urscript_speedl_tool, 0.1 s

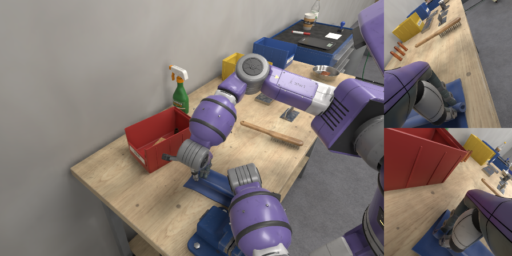R 22 668 589, 0 100 0, 31 0 95, 2, tips 14 30 125, 21 47 125, 4 47 125, -13 47 122. L 174 667 494, 0 100 0, -32 0 -95, 2, tips 14 -30 124, 21 -47 125, 4 -48 126, -12 -47 122. Camera 698, 0 62 79, 100 0 0

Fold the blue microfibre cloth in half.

speedl(in_tool([0.000, 0.000, 0.000, 0.00, 0.00, 0.00]), a=5) # right
rq_move(255) # right
set_thumb([0.000, 0.000, 0.000]) # right
set_index([0.000, 0.000, 0.000]) # right
set_middle([0.000, 0.000, 0.000]) # right
set_ring([0.000, 0.000, 0.000]) # right
speedl(in_tool([0.000, 0.000, 0.000, 0.00, 0.00, 0.00]), a=5) # left
rq_move(255) # left
set_thumb([0.000, 0.000, 0.000]) # left
set_index([0.000, 0.000, 0.000]) # left
set_middle([0.000, 0.000, 0.000]) # left
set_ring([0.000, 0.000, 0.000]) # left
